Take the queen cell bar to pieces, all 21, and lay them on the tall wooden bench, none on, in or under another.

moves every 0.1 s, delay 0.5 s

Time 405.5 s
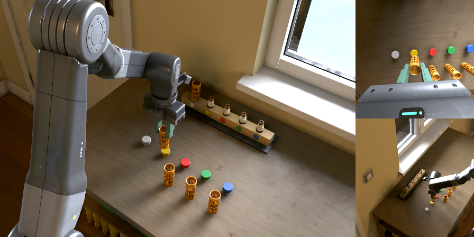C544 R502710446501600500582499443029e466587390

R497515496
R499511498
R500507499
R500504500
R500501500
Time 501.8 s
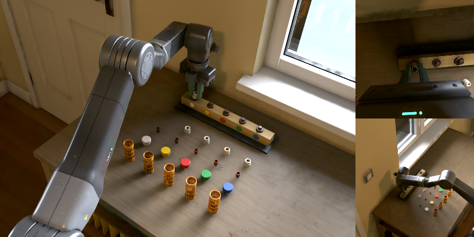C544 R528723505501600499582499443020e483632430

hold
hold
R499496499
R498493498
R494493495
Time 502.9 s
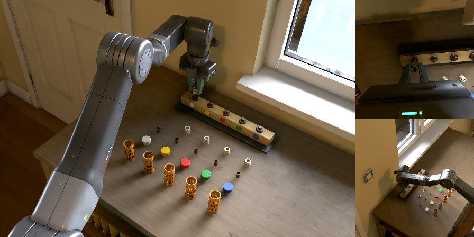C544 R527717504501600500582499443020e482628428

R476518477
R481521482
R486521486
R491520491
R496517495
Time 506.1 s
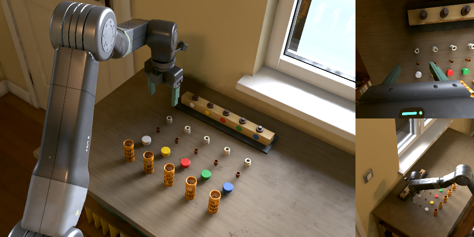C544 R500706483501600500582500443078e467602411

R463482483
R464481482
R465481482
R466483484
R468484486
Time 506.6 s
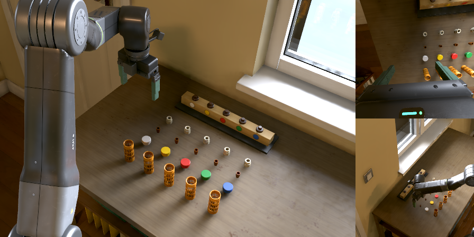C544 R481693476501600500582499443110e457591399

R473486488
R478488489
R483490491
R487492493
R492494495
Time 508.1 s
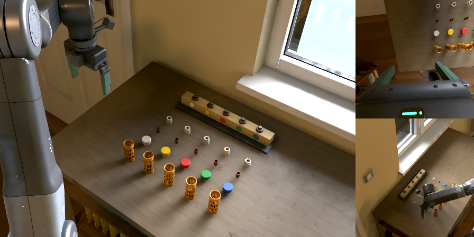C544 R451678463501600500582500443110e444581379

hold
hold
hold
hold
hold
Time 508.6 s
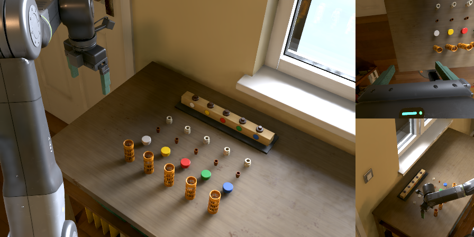C544 R451678464501600500582500443110e444581379

done
